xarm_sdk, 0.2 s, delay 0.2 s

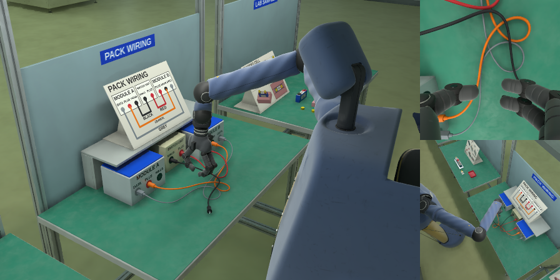R 684 -518 109, 3 11 -99, -97 25 0, 34, tips 0 -29 159, 15 27 160, -15 27 160. Base. Camera -50 917 1124, 38 -80 -47, -90 -43 1
arm.set_servo_cartesian([683.6, -517.8, 109.2, -179.8, 6.8, -104.2])
arm.set_gripper_position(189)
arm.move_thumb(0.0, -29.2, 158.9)
arm.move_index(15.2, 27.0, 160.1)
arm.move_middle(-15.2, 27.3, 160.0)
base.move(0.0, 0.0, 0.0)

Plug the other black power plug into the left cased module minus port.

arm.set_servo_cartesian([626.9, -469.3, 78.6, -180.2, 9.7, -72.2])
arm.set_gripper_position(190)
arm.move_thumb(0.0, -29.4, 158.5)
arm.move_index(15.2, 26.7, 160.0)
arm.move_middle(-15.2, 27.1, 159.7)
